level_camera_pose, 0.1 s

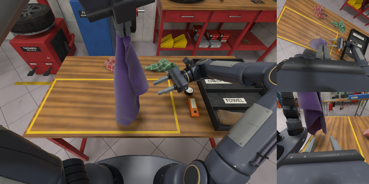R 91 461 383, -92 31 -25, -26 0 97, 50. L -33 140 283, 0 88 47, 94 -16 30, 4. Base. Head 0 52. Camera 617, 0 79 61, 100 0 0
R523615346408531475474500597050 L492535321500588547594484530004 B500500500 E500500

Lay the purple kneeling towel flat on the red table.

R519616346409531472470500596057 L492535321500588547594484530000
